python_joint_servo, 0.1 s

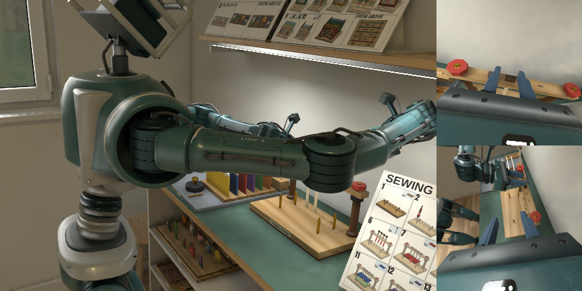R joints 90 43 -82 62 137 -84 -77, 563 -185 300, -7 79 -60, 99 10 1, 47. L joints 70 17 -82 95 9 -85 83, 611 35 205, 89 10 -45, 11 -99 -1, 37. Torso joints 451. Base. Camera -128 -950 615, 37 88 -30, 92 -38 2
right.servo_j([1.569, 0.751, -1.423, 1.081, 2.395, -1.467, -1.340])
right.gripper.move(0.047)
left.servo_j([1.230, 0.295, -1.437, 1.653, 0.150, -1.482, 1.451])
left.gripper.move(0.037)
torso.move(0.451)
base.move(0.000, 0.000, 0.000)

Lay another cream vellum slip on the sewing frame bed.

right.servo_j([1.568, 0.752, -1.424, 1.082, 2.395, -1.465, -1.340])
left.servo_j([1.233, 0.403, -1.418, 1.741, 0.182, -1.458, 1.427])
